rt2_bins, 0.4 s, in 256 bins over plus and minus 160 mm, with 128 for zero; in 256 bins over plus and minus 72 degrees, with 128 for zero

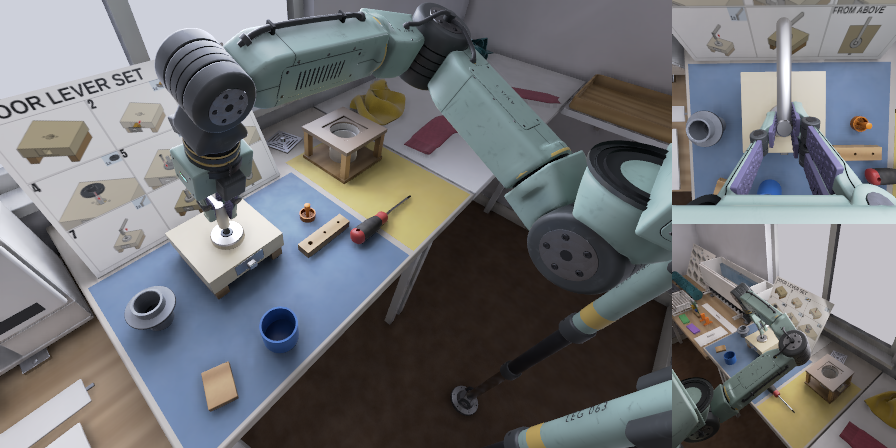R 675 284 136, 34 -1 -94, -2 -100 0, 17. Base. Camera 302 421 504, 44 -50 -75, -72 -69 4

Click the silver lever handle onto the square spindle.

0 128 128 125 128 128 128 254 128 128 128
